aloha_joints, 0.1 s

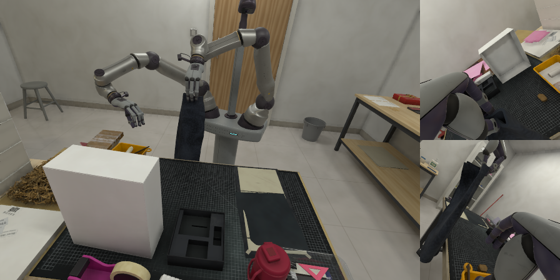R joints 22 45 57 46 87 -109, 551 -304 171, 10 47 -88, 19 86 48, 59, tips 16 14 137, 26 89 138, 5 90 138, -15 91 134. L joints -56 31 101 -60 67 103, 462 -63 328, 11 3 -99, -93 -34 -12, 0, tips 16 -39 137, 23 -54 138, 5 -54 138, -12 -52 134. Camera 1281 368 654, -81 -31 -50, -40 91 7
[-0.976, 0.545, 1.764, -1.051, 1.170, 1.805, 0.00, 0.016, -0.039, 0.137, 0.023, -0.054, 0.138, 0.005, -0.054, 0.138, -0.012, -0.052, 0.134, 0.391, 0.784, 0.989, 0.798, 1.514, -1.898, 0.56, 0.016, 0.014, 0.137, 0.026, 0.089, 0.138, 0.005, 0.090, 0.138, -0.015, 0.091, 0.134]

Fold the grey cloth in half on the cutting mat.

[-0.919, 0.564, 1.719, -1.072, 1.145, 1.760, 0.00, 0.021, -0.078, 0.119, 0.021, -0.031, 0.127, 0.005, -0.043, 0.132, -0.012, -0.052, 0.134, 0.391, 0.784, 0.989, 0.798, 1.515, -1.897, 0.57, 0.016, 0.014, 0.137, 0.026, 0.090, 0.138, 0.005, 0.089, 0.138, -0.015, 0.090, 0.134]
